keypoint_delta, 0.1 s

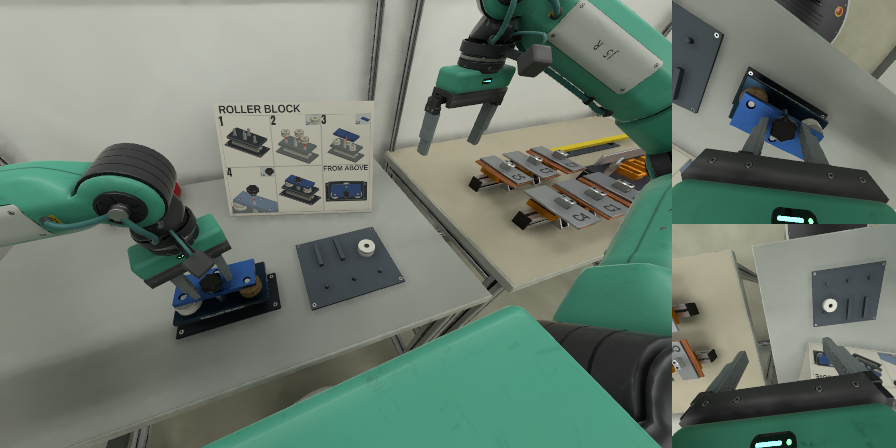R 219 199 411, 0 100 0, -93 0 -36, 110. L -222 355 201, 0 100 0, -78 0 -63, 46. Base. Camera 464, 0 72 70, 100 0 0

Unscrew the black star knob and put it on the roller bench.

R500500500500500500500500500 L500500499488499528514499473 B500500500
